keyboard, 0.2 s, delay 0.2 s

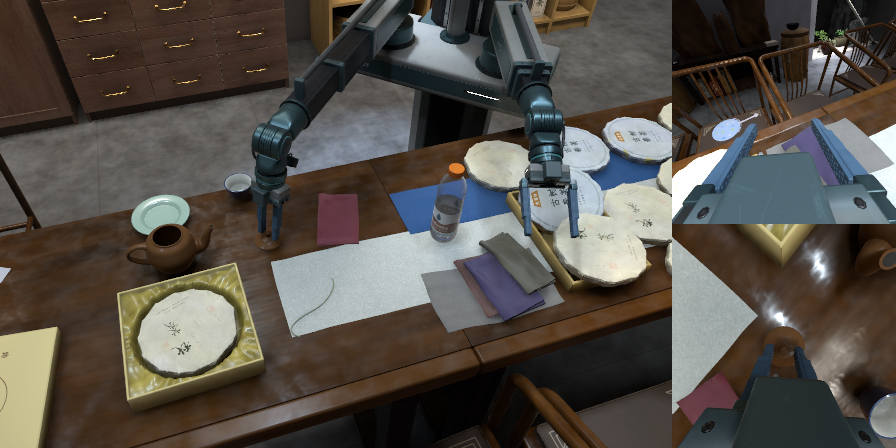R -158 951 876, -10 98 -15, -81 0 59, 30. L 430 820 756, -5 44 -90, -100 0 5, 80. Camera 982, 0 73 69, 100 0 0

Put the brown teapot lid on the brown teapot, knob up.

R> a1 x8
